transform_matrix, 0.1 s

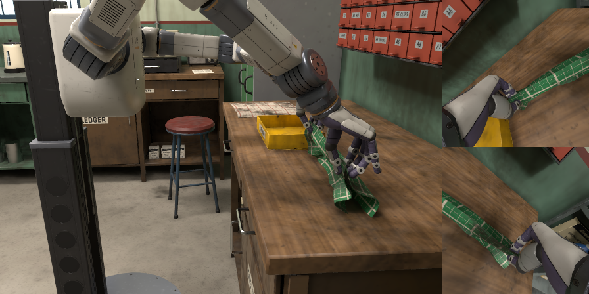R 593 -390 951, 3 0 -100, 100 0 3, 0, tips 16 30 124, 20 44 123, 7 45 124, -12 47 122, -27 88 110. L 592 -114 951, 3 -1 -100, -100 0 -3, 0, tips 17 -49 120, 20 -62 127, 5 -65 123, -13 -59 122, -27 -60 109. Base. Camera 304 -1077 1236, 5 95 -32, 100 -5 -1
right matrix: 0.001 1.000 0.030 0.593 1.000 -0.001 -0.002 -0.390 -0.002 0.030 -1.000 0.951; gripper: 0.000; thumb: 0.016 0.030 0.124; index: 0.020 0.044 0.123; middle: 0.007 0.045 0.124; ring: -0.012 0.047 0.122; little: -0.027 0.088 0.110
left matrix: 0.002 -1.000 0.031 0.592 -1.000 -0.002 -0.007 -0.114 0.007 -0.031 -1.000 0.951; gripper: 0.000; thumb: 0.017 -0.049 0.120; index: 0.020 -0.062 0.127; middle: 0.005 -0.065 0.123; ring: -0.013 -0.059 0.122; little: -0.027 -0.060 0.109
base: 0.000 0.000 0.000

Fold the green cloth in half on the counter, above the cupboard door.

right matrix: 0.001 0.999 0.039 0.561 1.000 -0.001 -0.002 -0.390 -0.002 0.039 -0.999 0.924; thumb: 0.019 0.058 0.112; index: 0.019 0.030 0.117; middle: 0.005 0.039 0.120; ring: -0.012 0.048 0.122; little: -0.027 0.089 0.110
left matrix: 0.001 -0.999 0.039 0.561 -1.000 -0.001 -0.007 -0.114 0.007 -0.039 -0.999 0.924; thumb: 0.019 -0.066 0.111; index: 0.020 -0.039 0.118; middle: 0.005 -0.064 0.123; ring: -0.013 -0.059 0.121; little: -0.027 -0.061 0.109
